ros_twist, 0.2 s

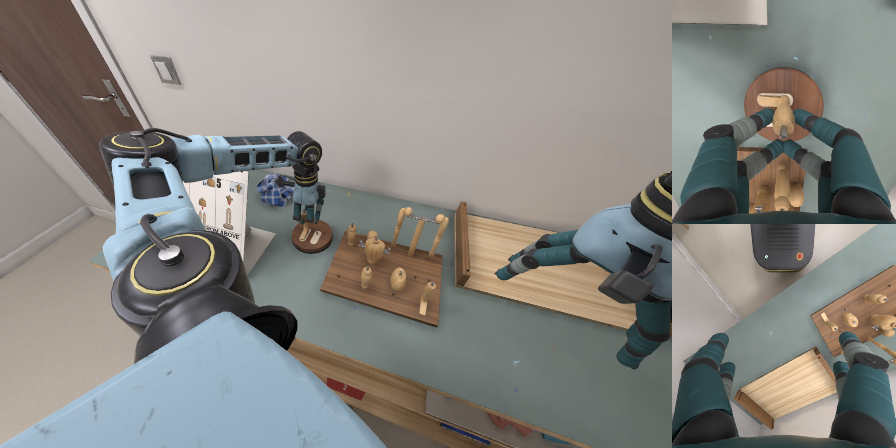R 411 7 325, 0 0 -100, 0 100 0, 112, tips 19 -66 131, 19 66 131, -19 66 131, -19 -66 131. L 373 528 86, -1 0 -100, 83 55 -1, 16, tips 19 16 130, 19 -16 130, -19 -6 127, -19 5 127. Base. Head 52 46. Camera 103 66 606, 43 55 -72, 78 -62 0

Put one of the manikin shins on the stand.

right_twist: {linear: {x: 0.000, y: 0.000, z: 0.000}, angular: {x: 0.00, y: 0.00, z: 0.00}}
right_gripper: {position: 0.112}
right_thumb: {thumb_x: 0.000, thumb_y: 0.000, thumb_z: 0.000}
right_index: {index_x: 0.000, index_y: 0.000, index_z: 0.000}
right_middle: {middle_x: 0.000, middle_y: 0.000, middle_z: 0.000}
right_ring: {ring_x: 0.000, ring_y: 0.000, ring_z: 0.000}
left_twist: {linear: {x: 0.000, y: 0.000, z: 0.000}, angular: {x: 0.00, y: 0.00, z: 0.00}}
left_gripper: {position: 0.018}
left_thumb: {thumb_x: 0.000, thumb_y: 0.080, thumb_z: 0.029}
left_index: {index_x: 0.000, index_y: -0.124, index_z: 0.054}
left_middle: {middle_x: 0.000, middle_y: -0.068, middle_z: 0.029}
left_ring: {ring_x: 0.000, ring_y: 0.067, ring_z: 0.029}
cmd_vel: {linear: {x: 0.000, y: 0.000}, angular: {z: 0.00}}
head: {pan: 0.00, tilt: 0.00}
